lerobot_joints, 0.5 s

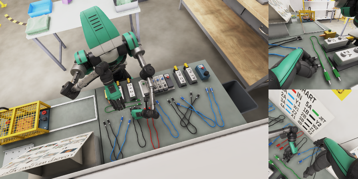R joints 121 26 -60 93 -111 109 -122, 549 -58 290, 0 0 -100, 100 0 0, 96, tips 15 -12 123, 21 106 124, 4 106 125, -13 107 122, -28 104 102. L joints 94 3 -62 31 108 -108 -53, 552 14 15, -56 9 -82, 16 99 0, 0, tips 16 -38 123, 17 -53 124, 7 -44 69, -10 -40 61, -21 -40 56. Torso joints 129. Base. Camera 883 -40 992, -45 11 -89, 41 91 -9
{"right_j1.pos": 120.7, "right_j2.pos": 25.7, "right_j3.pos": -60.2, "right_j4.pos": 92.8, "right_j5.pos": -110.6, "right_j6.pos": 109.2, "right_j7.pos": -121.8, "right_grip.pos": 100, "right_thumb_x.pos": 14.9, "right_thumb_y.pos": -12.0, "right_thumb_z.pos": 123.1, "right_index_x.pos": 21.1, "right_index_y.pos": 105.6, "right_index_z.pos": 124.2, "right_middle_x.pos": 3.9, "right_middle_y.pos": 106.2, "right_middle_z.pos": 125.3, "right_ring_x.pos": -12.5, "right_ring_y.pos": 106.7, "right_ring_z.pos": 121.6, "right_little_x.pos": -28.2, "right_little_y.pos": 104.3, "right_little_z.pos": 102.2, "left_j1.pos": 94.5, "left_j2.pos": 2.9, "left_j3.pos": -62.1, "left_j4.pos": 30.9, "left_j5.pos": 108.0, "left_j6.pos": -108.4, "left_j7.pos": -53.3, "left_grip.pos": 0, "left_thumb_x.pos": 15.9, "left_thumb_y.pos": -38.1, "left_thumb_z.pos": 122.6, "left_index_x.pos": 16.7, "left_index_y.pos": -52.6, "left_index_z.pos": 123.8, "left_middle_x.pos": 6.6, "left_middle_y.pos": -43.9, "left_middle_z.pos": 69.4, "left_ring_x.pos": -9.8, "left_ring_y.pos": -40.0, "left_ring_z.pos": 61.4, "left_little_x.pos": -21.2, "left_little_y.pos": -39.9, "left_little_z.pos": 55.9, "t1.pos": 129.3, "forward.pos": 0.0, "left.pos": 0.0, "turn_left.pos": 0.0}

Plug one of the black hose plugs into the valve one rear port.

{"right_j1.pos": 120.7, "right_j2.pos": 25.7, "right_j3.pos": -60.2, "right_j4.pos": 92.7, "right_j5.pos": -110.6, "right_j6.pos": 109.2, "right_j7.pos": -121.9, "right_grip.pos": 100, "right_thumb_x.pos": 14.9, "right_thumb_y.pos": -11.9, "right_thumb_z.pos": 123.1, "right_index_x.pos": 21.1, "right_index_y.pos": 105.6, "right_index_z.pos": 124.2, "right_middle_x.pos": 3.9, "right_middle_y.pos": 106.2, "right_middle_z.pos": 125.3, "right_ring_x.pos": -12.6, "right_ring_y.pos": 106.7, "right_ring_z.pos": 121.6, "right_little_x.pos": -28.2, "right_little_y.pos": 104.3, "right_little_z.pos": 102.2, "left_j1.pos": 94.9, "left_j2.pos": 2.5, "left_j3.pos": -62.1, "left_j4.pos": 29.4, "left_j5.pos": 107.8, "left_j6.pos": -108.8, "left_j7.pos": -54.3, "left_grip.pos": 0, "left_thumb_x.pos": 17.9, "left_thumb_y.pos": -56.8, "left_thumb_z.pos": 115.6, "left_index_x.pos": 21.0, "left_index_y.pos": -33.6, "left_index_z.pos": 115.4, "left_middle_x.pos": 6.6, "left_middle_y.pos": -43.9, "left_middle_z.pos": 65.9, "left_ring_x.pos": -9.8, "left_ring_y.pos": -41.7, "left_ring_z.pos": 58.0, "left_little_x.pos": -21.4, "left_little_y.pos": -41.4, "left_little_z.pos": 52.7, "t1.pos": 129.2, "forward.pos": -0.1, "left.pos": 0.1, "turn_left.pos": 0.0}
